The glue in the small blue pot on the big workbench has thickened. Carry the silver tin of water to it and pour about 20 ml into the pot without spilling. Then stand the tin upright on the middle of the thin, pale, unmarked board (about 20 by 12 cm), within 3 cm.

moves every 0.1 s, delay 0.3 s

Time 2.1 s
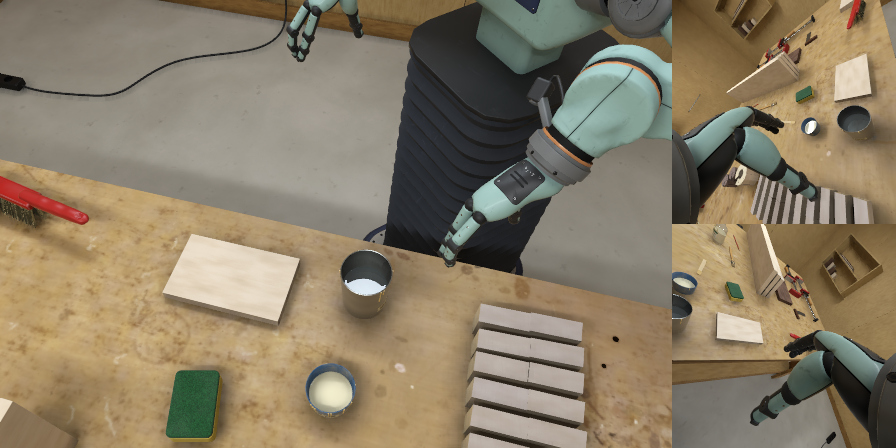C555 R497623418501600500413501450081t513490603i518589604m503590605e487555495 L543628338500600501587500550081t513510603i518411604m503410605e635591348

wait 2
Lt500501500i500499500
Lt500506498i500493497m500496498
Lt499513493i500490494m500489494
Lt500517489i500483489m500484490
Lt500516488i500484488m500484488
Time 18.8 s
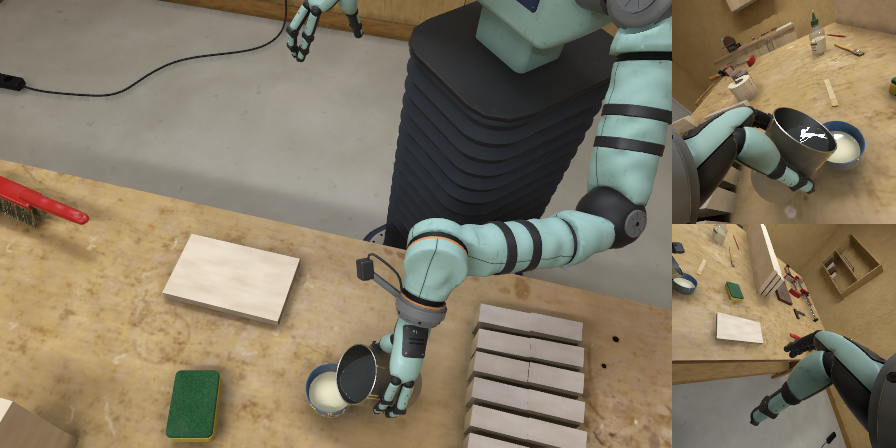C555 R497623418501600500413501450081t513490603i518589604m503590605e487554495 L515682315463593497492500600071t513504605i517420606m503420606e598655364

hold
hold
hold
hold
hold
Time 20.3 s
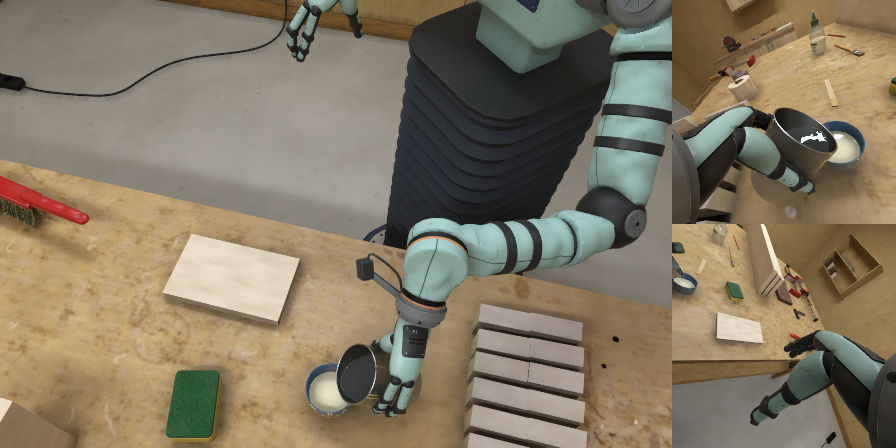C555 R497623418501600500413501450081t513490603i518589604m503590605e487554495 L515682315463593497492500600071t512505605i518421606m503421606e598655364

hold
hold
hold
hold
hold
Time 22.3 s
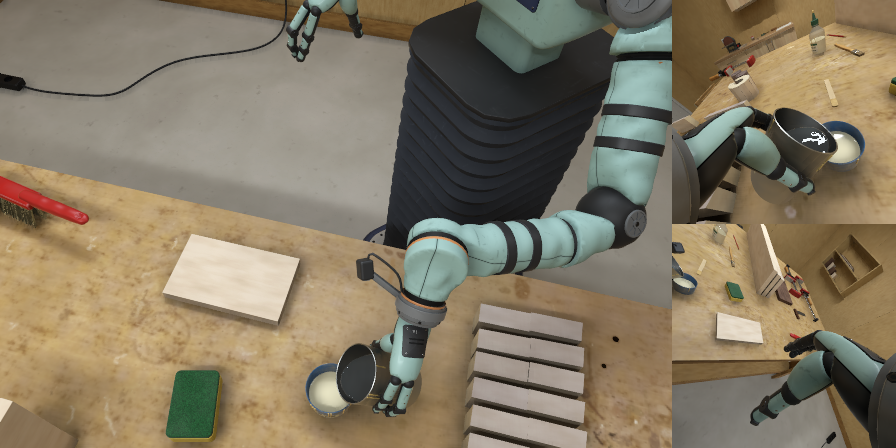C555 R497623418501600500413501450081t513490603i518589604m503590605e487554495 L515682315463593497492500600071t512505605i518421606m503421606e598655364

hold
hold
hold
hold
hold
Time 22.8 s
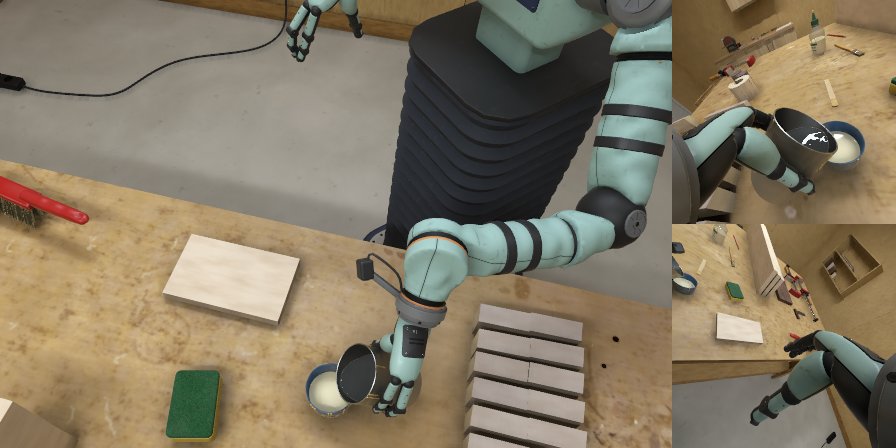C555 R497623418501600500413501450081t513490603i518589604m503590605e487554495 L515682315463593497492500600071t512505605i518421606m503421606e598655364

hold
hold
hold
hold
hold
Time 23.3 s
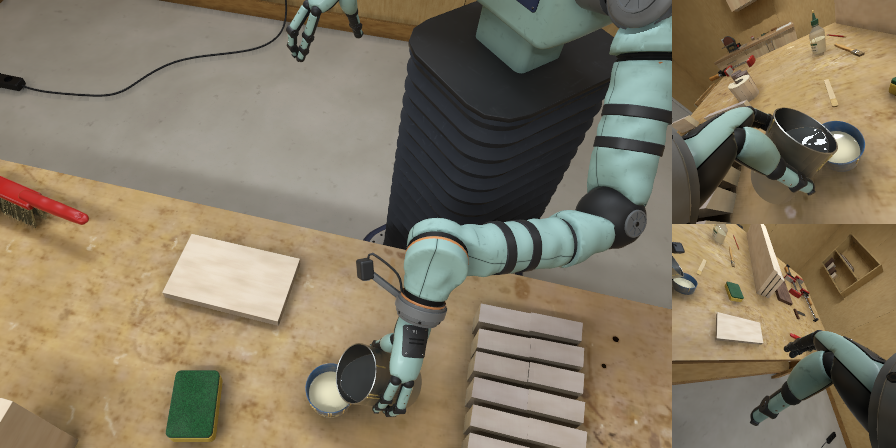C555 R497623418501600500413501450081t513490603i518589604m503590605e487554495 L515682315463593497492500600071t512505605i518421606m503421606e598655364

hold
hold
hold
hold
hold
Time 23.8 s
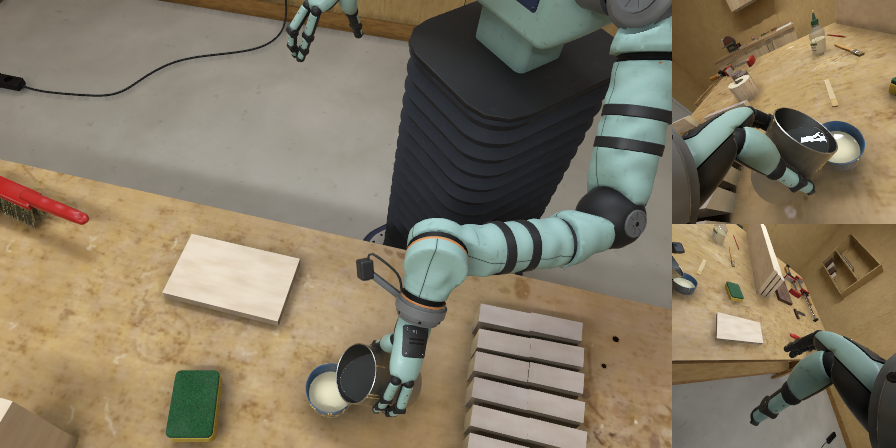C555 R497623418501600500413501450081t513490603i518589604m503590605e487554495 L515682315463593497492500600071t512505605i518421606m503421606e598655364

hold
hold
hold
hold
hold
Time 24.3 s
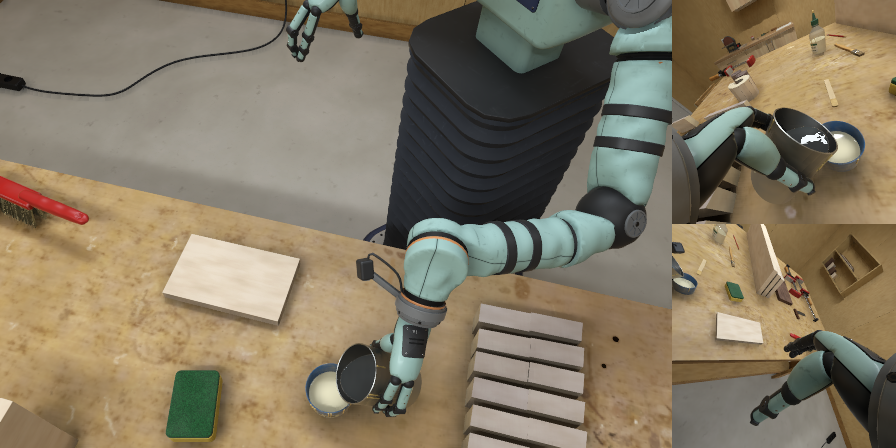C555 R497623418501600500413501450081t513490603i518589604m503590605e487554495 L515682315463593497492500600071t512505605i518421606m503421606e598655364

hold
hold
hold
hold
hold
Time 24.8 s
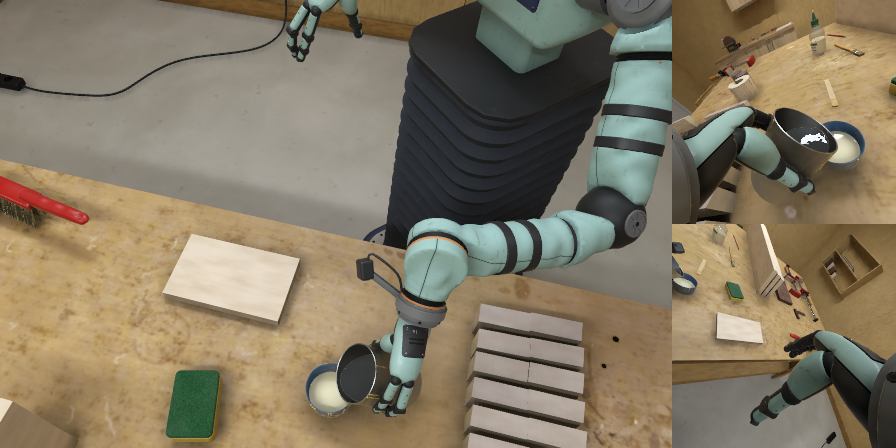C555 R497623418501600500413501450081t513490603i518589604m503590605e487554495 L515682315463593497492500600071t512505605i518421606m503421606e598655364

hold
hold
hold
hold
hold
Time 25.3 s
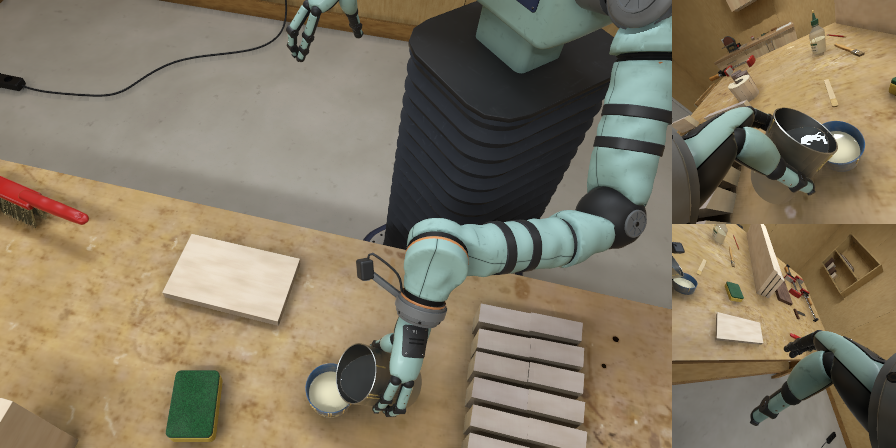C555 R497623418501600500413501450081t513490603i518589604m503590605e487554495 L515682315463593497492500600071t512505605i518421606m503421606e598655364

hold
hold
hold
hold
hold
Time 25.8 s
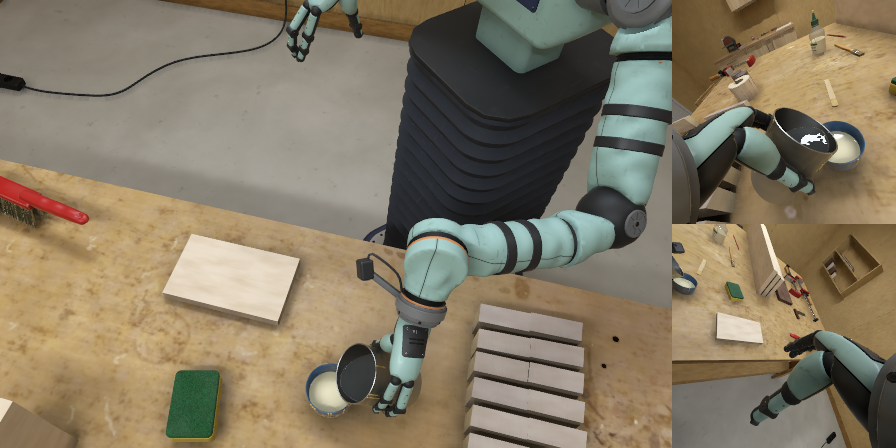C555 R497623418501600500413501450081t513490603i518589604m503590605e487554495 L515682315463593497492500600071t512505605i518421606m503421606e598655364

hold
hold
hold
Lt501475502i498520500m501511500
hold
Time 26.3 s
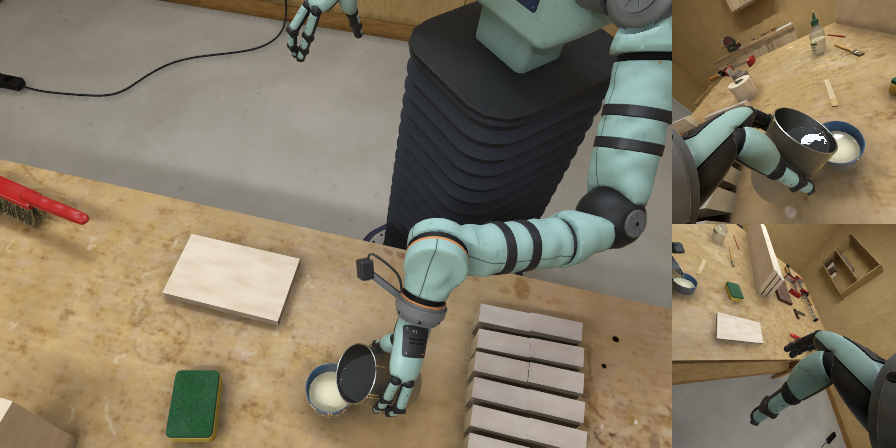C555 R497623418501600500413501450081t513490603i518589604m503590605e487554495 L515682315463593497492500600071t512505605i518421606m503421606e598655364

hold
hold
hold
hold
hold
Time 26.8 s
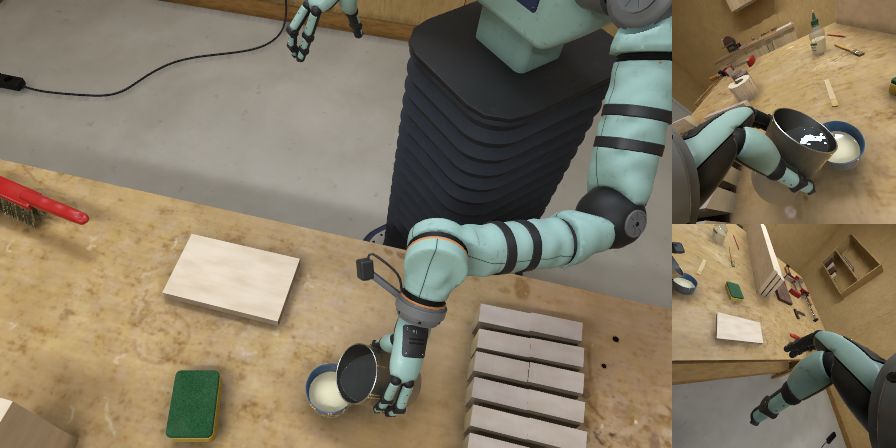C555 R497623418501600500413501450081t513490603i518589604m503590605e487554495 L515682315463593497492500600071t513505605i516421606m504422607e598655364

L501497502500500499500
hold
L500497502500500499500
L500497502500500498500
hold
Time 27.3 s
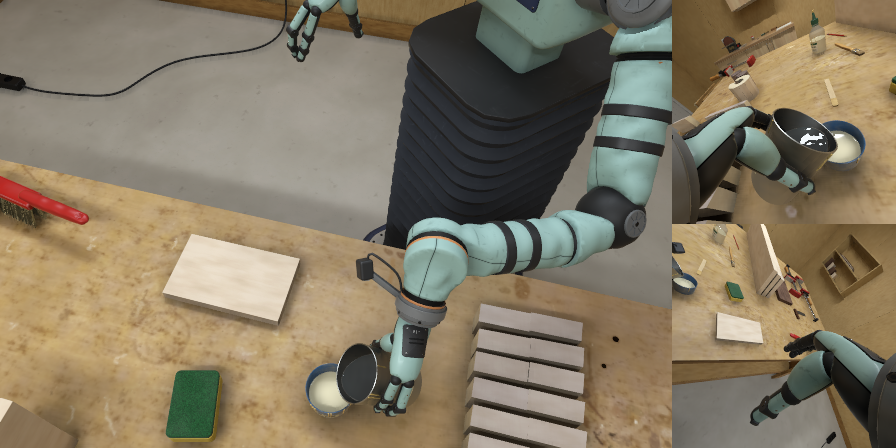C555 R497623418501600500413501450081t513490603i518589604m503590605e487554495 L515682315464593497492500600071t513505605i516421606m504422607e597655364

L500496502500500498500
hold
L500497501500500498500
hold
L500497501500500498500t499475502i500519500
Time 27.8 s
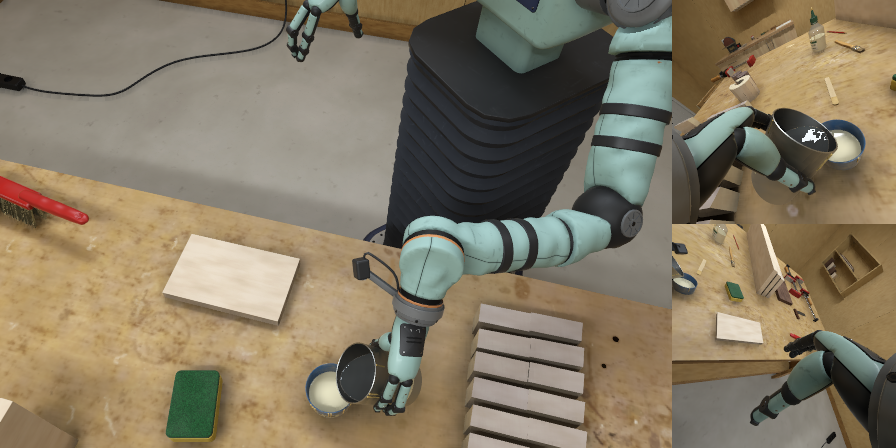C555 R497623418501600500413501450081t513490603i518589604m503590605e487554495 L515681315467594497492500600071t513505605i516421606m504422607e596654364

hold
L500496502500500499500
L501496502500500498500
L501496502
L501496502500500498500
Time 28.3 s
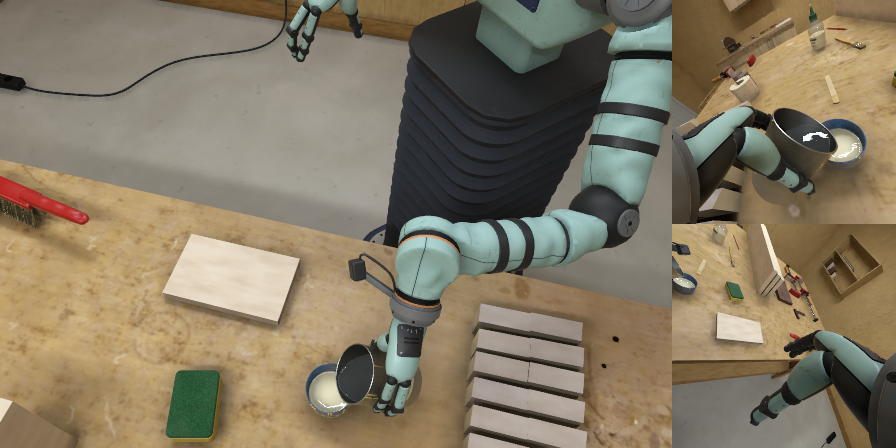C555 R497623418501600500413501450081t513490603i518589604m503590605e487554495 L515681315469595498492500600071t512505605i517422606m504422607e594654364

hold
L500497502500500499500
L500497502500500499500
L501497501
hold
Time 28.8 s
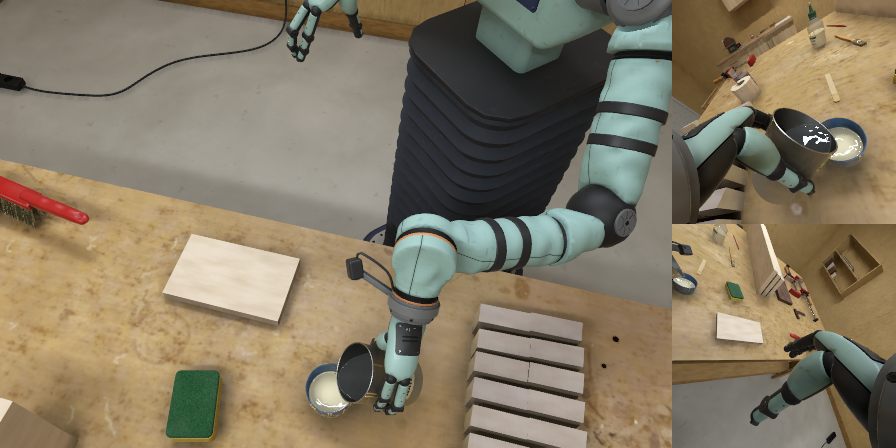C555 R497623418501600500413501450081t513490603i518589604m503590605e487554495 L515681315472596498492500600071t512505605i517422606m504422607e593653364

hold
hold
hold
hold
hold
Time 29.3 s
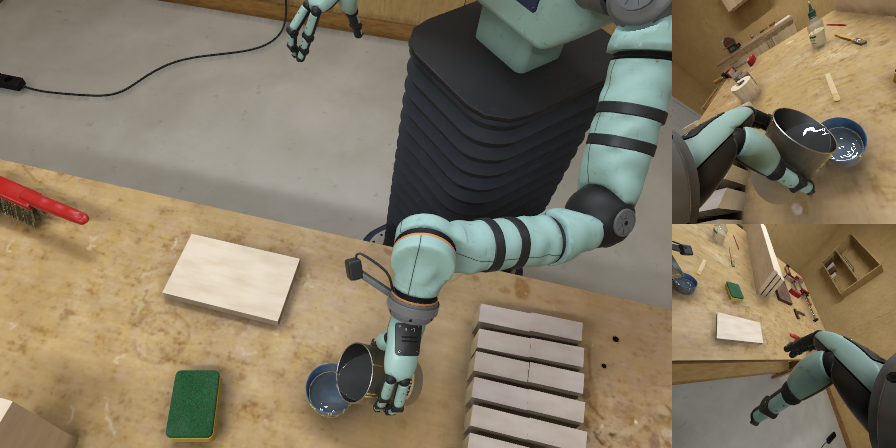C555 R497623418501600500413501450081t513490603i518589604m503590605e487554495 L515680315473596498492500600071t512505605i517422606m504422607e593653364

L500497502500500499500
hold
L500497502500500499500
hold
hold
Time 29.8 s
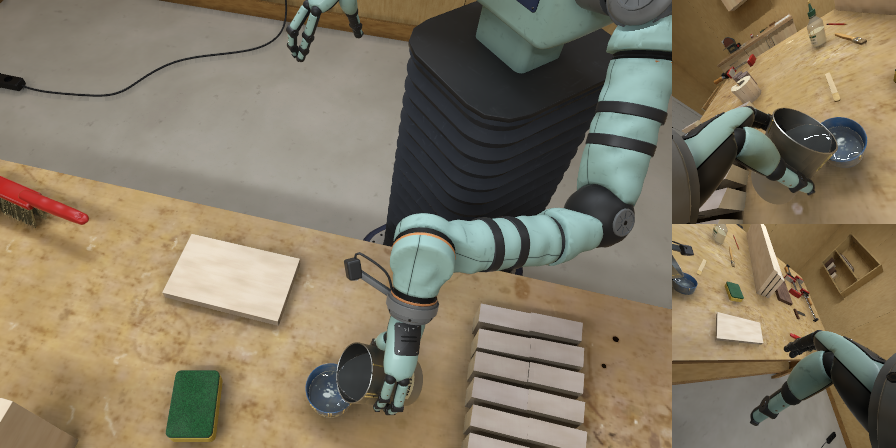C555 R497623418501600500413501450081t513490603i518589604m503590605e487554495 L515680315474596498492500600071t512505605i517422606m504422607e593653364

hold
hold
hold
hold
hold
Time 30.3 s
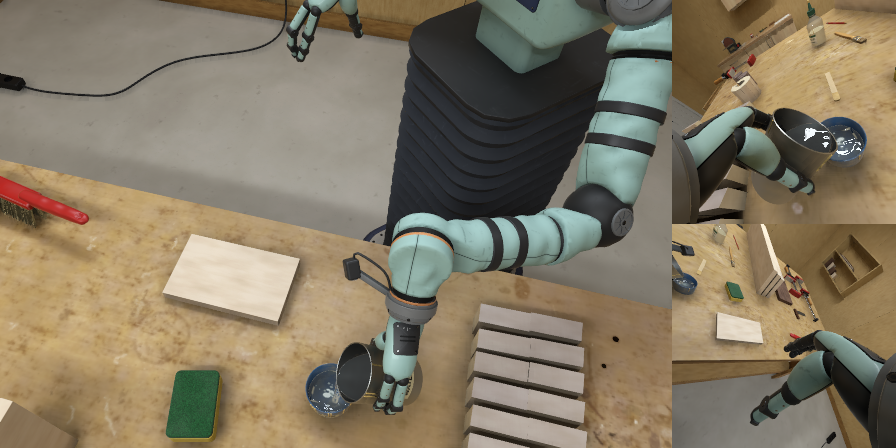C555 R497623418501600500413501450081t513490603i518589604m503590605e487554495 L515680315474597498492500600071t512505605i517422606m504422607e592653364

hold
hold
hold
hold
hold
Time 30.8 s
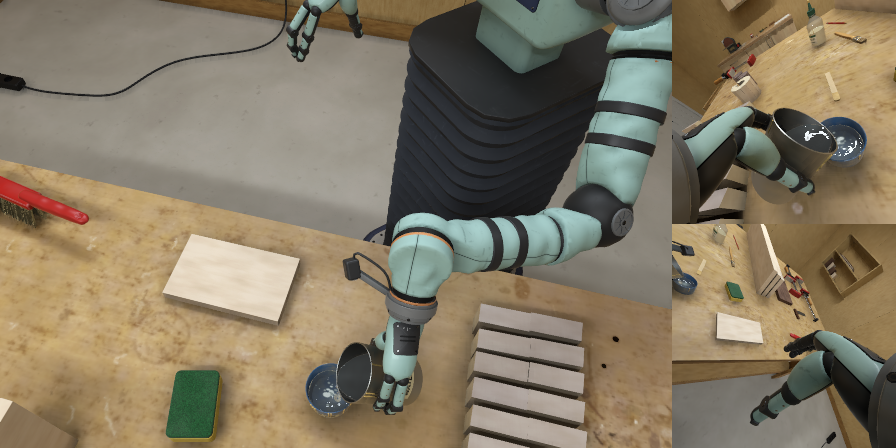C555 R497623418501600500413501450081t513490603i518589604m503590605e487554495 L515680315474597498492500600071t512505605i517422606m504422607e592653364

hold
hold
hold
hold
hold
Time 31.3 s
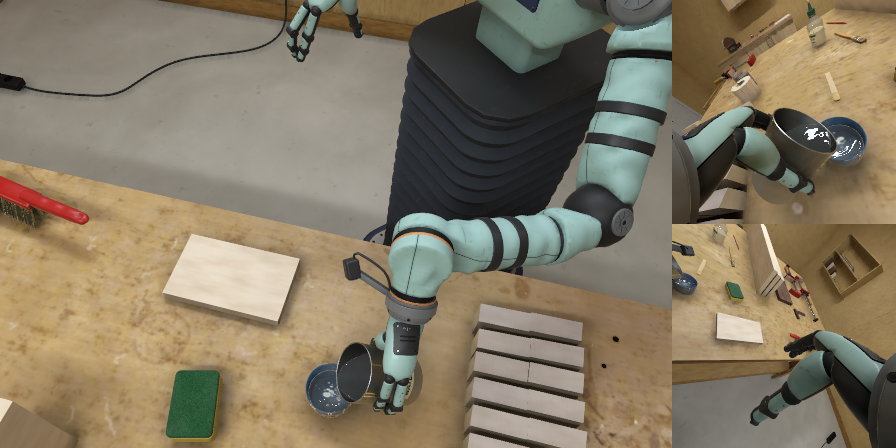C555 R497623418501600500413501450081t513490603i518589604m503590605e487554495 L515680315474597498492500600071t512505605i517422606m504422607e592653364

hold
hold
hold
hold
hold
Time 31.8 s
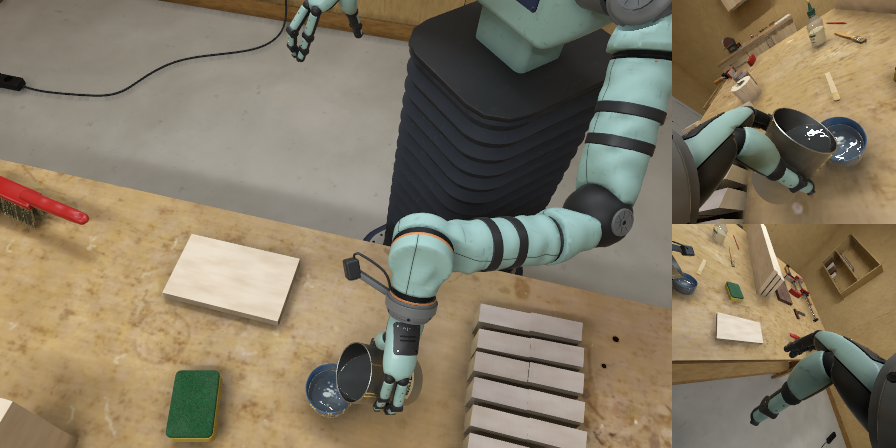C555 R497623418501600500413501450081t513490603i518589604m503590605e487554495 L515680315474597498492500600071t512505605i517422606m504422607e592653364

hold
hold
hold
Lt501475502i500519500m499510499
hold
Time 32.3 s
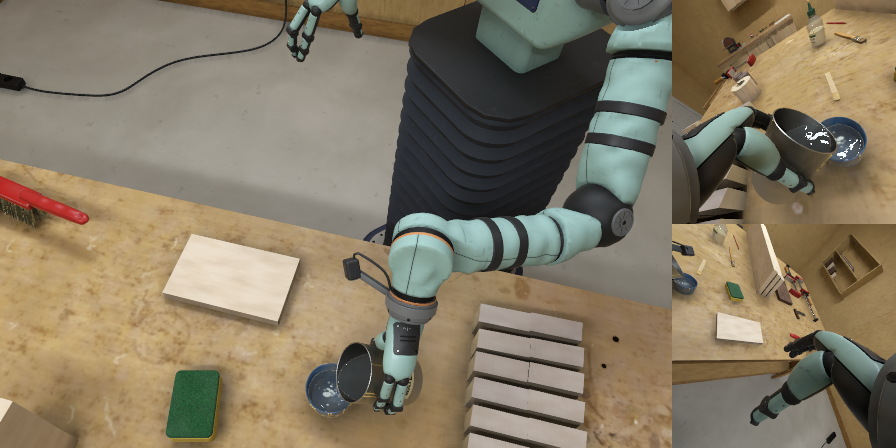C555 R497623418501600500413501450081t513490603i518589604m503590605e487554495 L515680315474597498492500600071t512505605i517422606m504422607e592653364

hold
hold
hold
hold
hold
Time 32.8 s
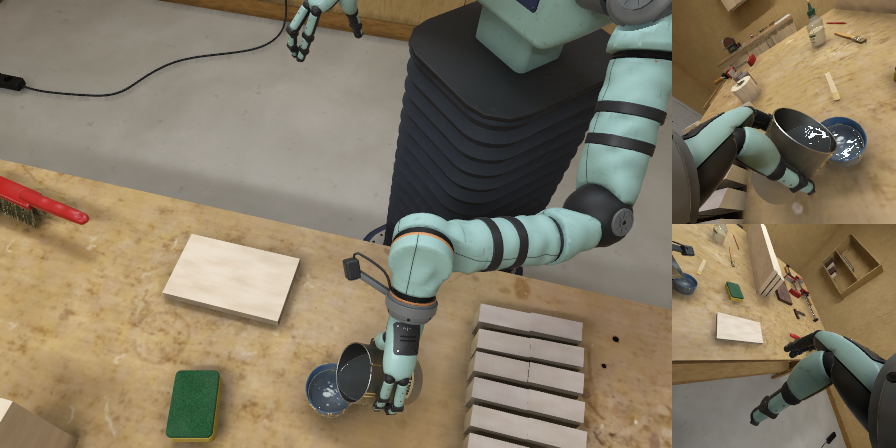C555 R497623418501600500413501450081t513490603i518589604m503590605e487554495 L515680315474597498492500600071t513505605i517422606m503422606e592653364

hold
hold
hold
hold
hold
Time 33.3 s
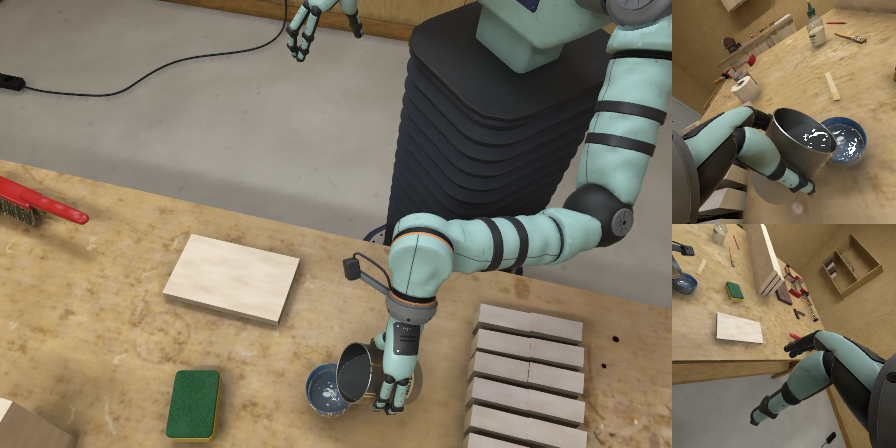C555 R497623418501600500413501450081t513490603i518589604m503590605e487554495 L515680315474597498492500600071t513505605i517422606m503422606e592653364

hold
hold
hold
hold
hold
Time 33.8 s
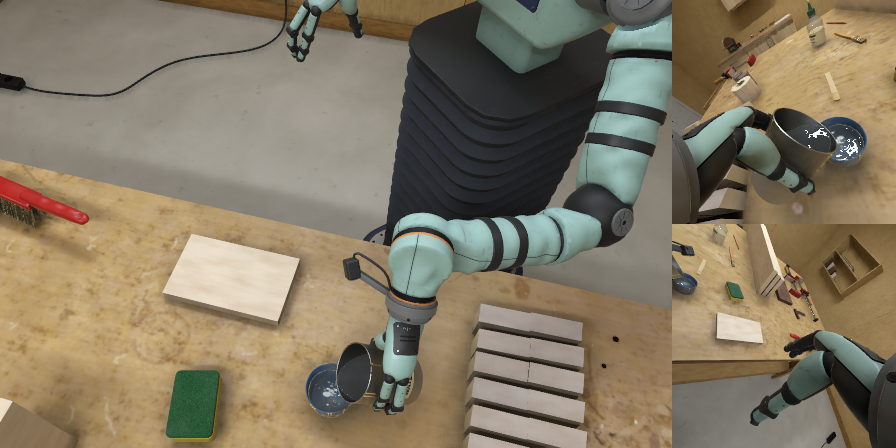C555 R497623418501600500413501450081t513490603i518589604m503590605e487554495 L515680315474597498492500600071t513505605i517422606m503422606e592653364

hold
hold
hold
hold
hold
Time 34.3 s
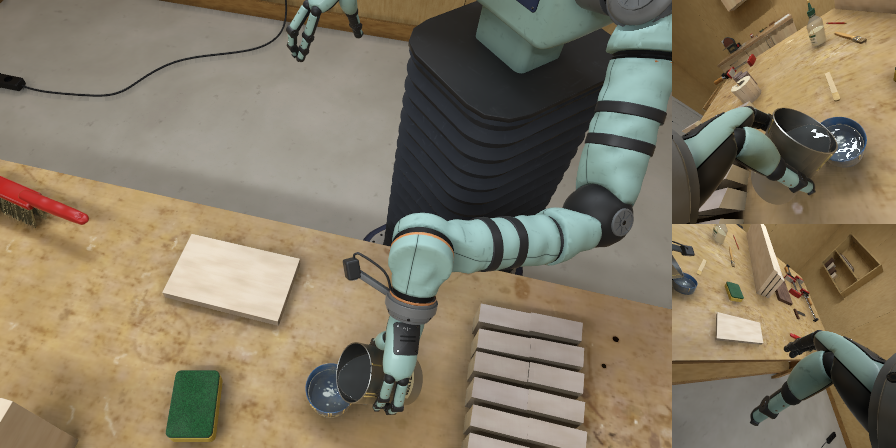C555 R497623418501600500413501450081t513490603i518589604m503590605e487554495 L515680315474597498492500600071t513505605i517422606m503422606e592653364

hold
hold
Lt499475502m501510499
hold
hold
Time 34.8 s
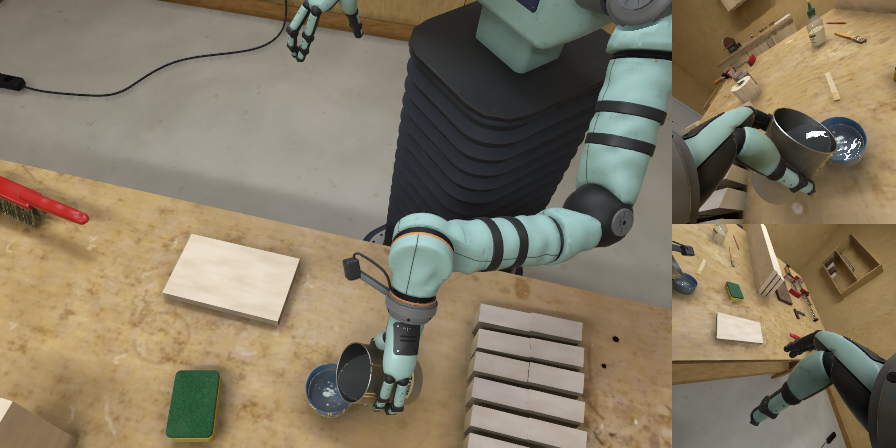C555 R497623418501600500413501450081t513490603i518589604m503590605e487554495 L515680315474597498492500600071t513505605i517422606m503422606e592653364

L501498502499500502500
L501498502499500504500
L502498501500500504500
L502498501500500504500
L501498502499500504500
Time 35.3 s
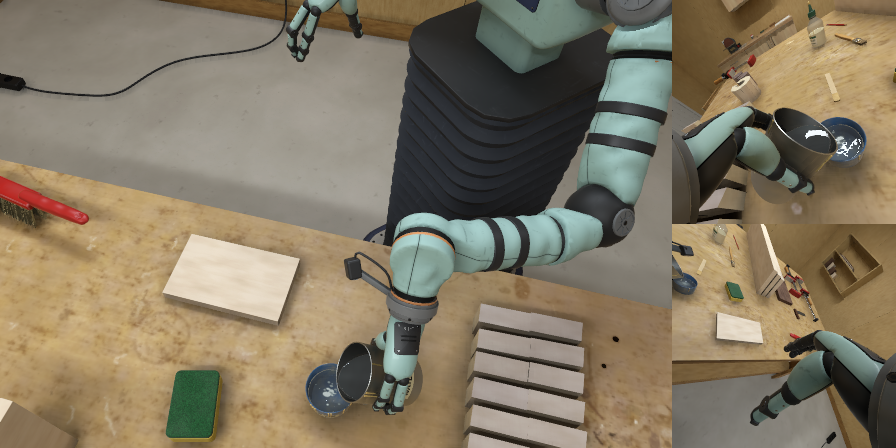C555 R497623418501600500413501450081t513490603i518589604m503590605e487554495 L515681315472596498492500600071t512505605i518422606m504421606e593653364

L501498502499500503500
L501498502500500502500
hold
L500497501500500501500
hold
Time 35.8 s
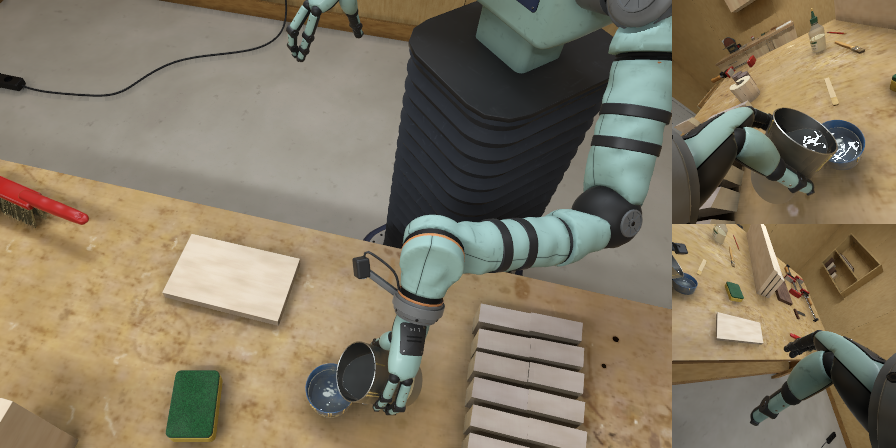C555 R497623418501600500413501450081t513490603i518589604m503590605e487554495 L515681315466594497492500600071t512505605i518422606m504421606e596655365

Lt501475502
hold
hold
hold
hold
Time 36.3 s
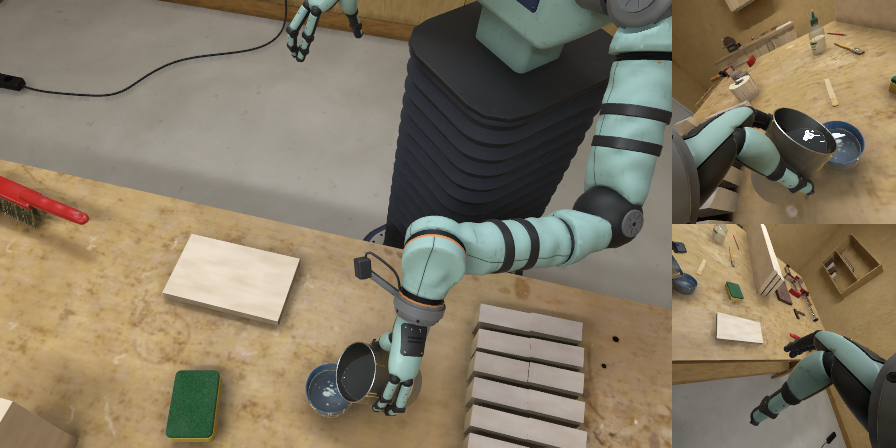C555 R497623418501600500413501450081t513490603i518589604m503590605e487554495 L515681315465594497492500600071t512505605i518422606m504421606e597655365

hold
hold
hold
Lt502475502
hold
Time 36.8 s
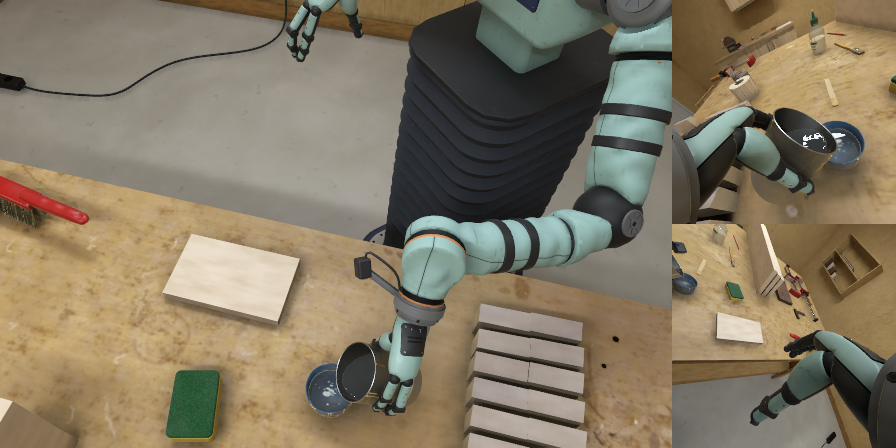C555 R497623418501600500413501450081t513490603i518589604m503590605e487554495 L515681315465594497492500600071t512505605i518422606m504421606e597655365

hold
hold
hold
hold
hold
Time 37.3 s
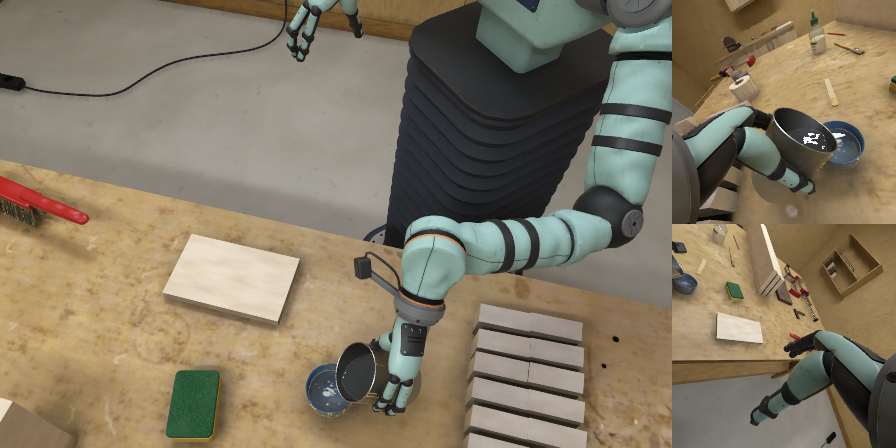C555 R497623418501600500413501450081t513490603i518589604m503590605e487554495 L515681315465594497492500600071t513505605i518422606m504422606e597655365

hold
hold
hold
hold
hold
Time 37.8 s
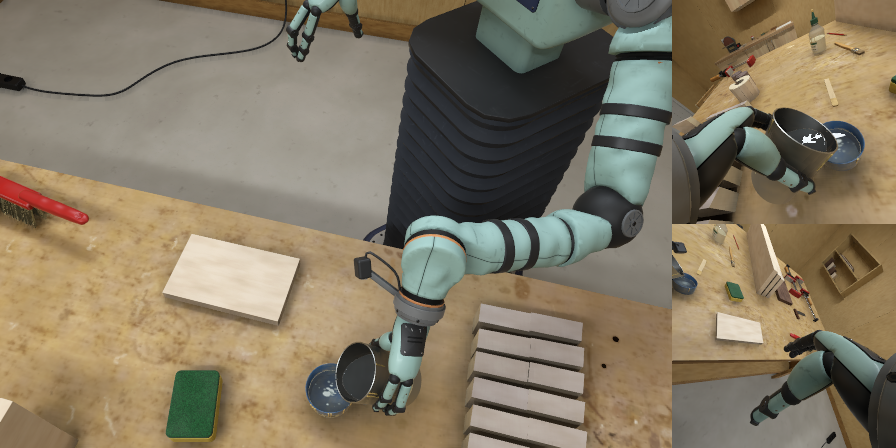C555 R497623418501600500413501450081t513490603i518589604m503590605e487554495 L515681315465594497492500600071t513505605i518422606m504422606e597655365

L501497502500500501500
L501496502500500502500
L502495502499500504500
L502495502499500506500
L502494502499500507500
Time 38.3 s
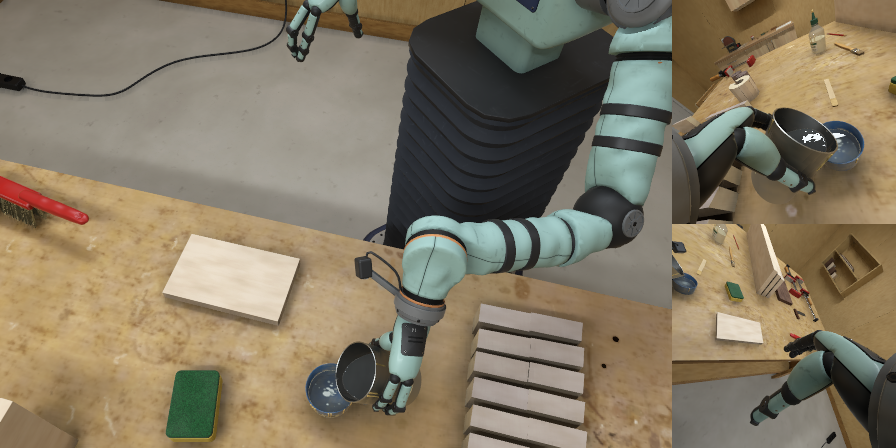C555 R497623418501600500413501450081t513490603i518589604m503590605e487554495 L515681315463593497492500600071t513505605i518422606m504422606e597655365

L502493502499501509500
L503492502499501510500
L503492502499501511500e516501500
L503492502499501513500e517501501
L502492503499501514500e515503504
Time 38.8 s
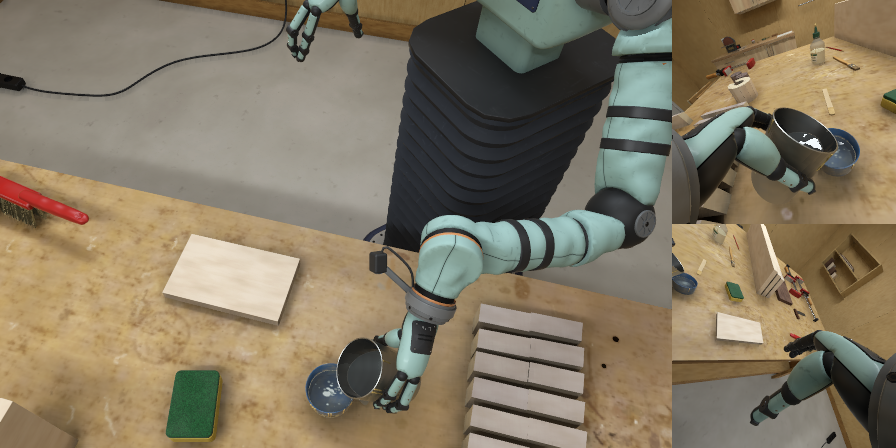C555 R497623418501600500413501450081t513490603i518589604m503590605e487554495 L515678316450586496493500600071t513505605i518422606m504422606e603656365

L501492504499501514500e513504505
L500492505499501514500e512505506
L499492505499501514500e510506507
L497493506499501514500e508507508
L495493507499501514500e505508510
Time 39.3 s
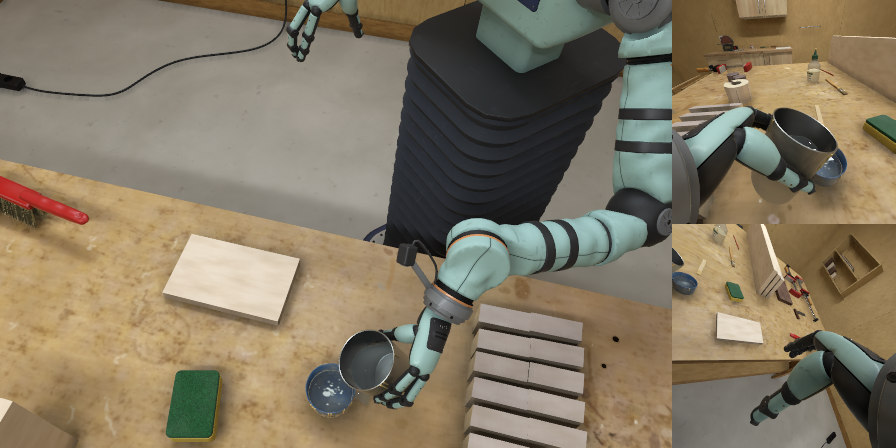C555 R497623418501600500413501450081t513490603i518589604m503590605e487554495 L515675317430571496494500600071t513505605i518422606m504422606e612658368

L494493508499500514500e503508511
L492494510499500513500e499509512
L490495511499501512500
L489495512499501511500
L487495514499501510500
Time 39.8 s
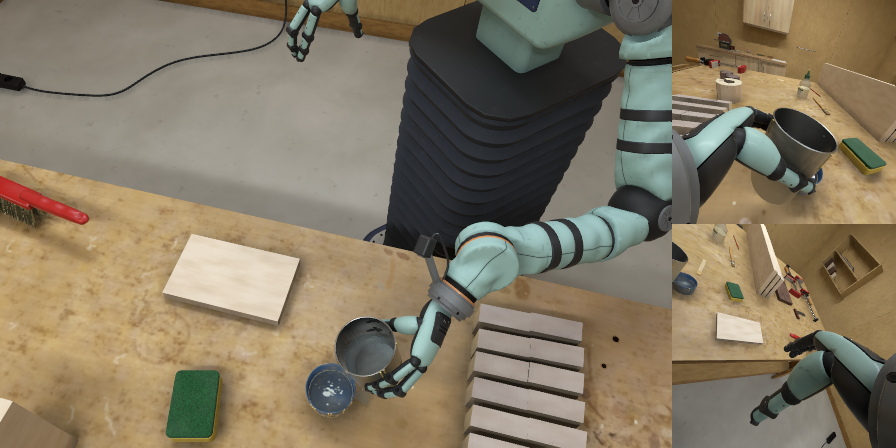C555 R497623418501600500413501450081t513490603i518589604m503590605e487554495 L511672320414551496495501600071t513505605i518422606m503422606e614663373

L485495516499500508500
L483495517499500507500
L481496519499500505500
L479497520500500503500
L477497520e479503511
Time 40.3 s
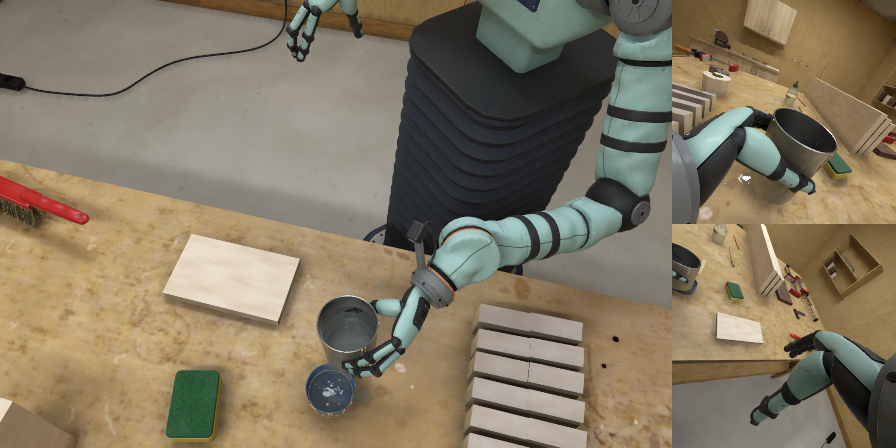C555 R497623418501600500413501450081t513490603i518589604m503590605e487554495 L502670327406535496496502600071t513505605i518422606m503422606e608668382

L477498520t500475502e479502510
L476498521e477502513
L475499523e476502514
L474499523e477500512
L474501522e479497505
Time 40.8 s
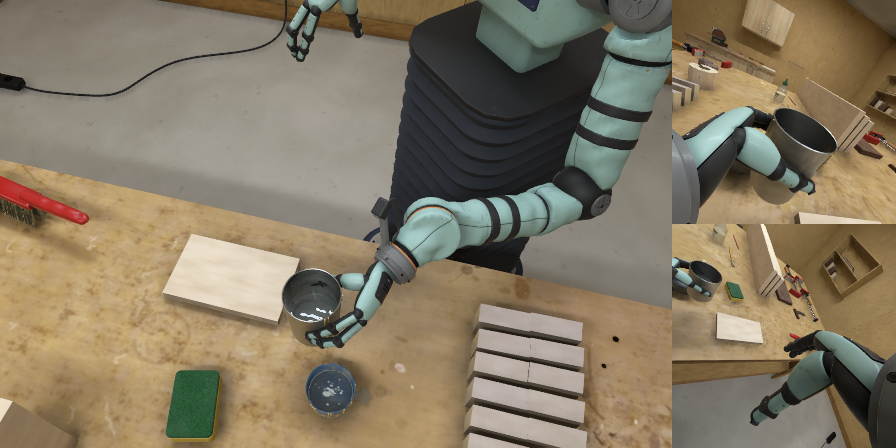C555 R497623418501600500413501450081t513490603i518589604m503590605e487554495 L490670337406532496496501600071t512505605i518422606m503421606e597671389

L475503522e482495498
L476503521e484493495
L478502519e483493496
L479501518
L480503517500501500500
